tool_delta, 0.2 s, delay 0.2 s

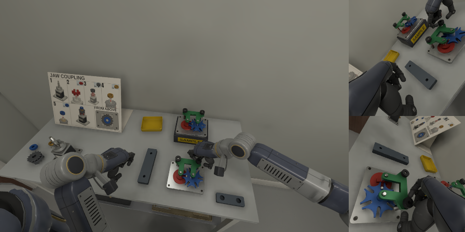R 110 611 309, -1 100 -2, -83 1 56, 21, tips 17 22 106, 17 72 108, 6 43 71, -10 40 62, -21 40 56. L -185 542 242, 0 100 0, -49 0 -87, 20, tips 17 -22 106, 17 -71 108, 6 -44 74, -10 -40 66, -21 -39 59. Base. Camera 685, 0 72 70, 100 0 0

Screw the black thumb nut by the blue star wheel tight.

R487488499499497500499t500500500i500498499m500500502r500500504l500500502 L500501500500500500501t500500500m500500499r500500500l500500500 B500500500
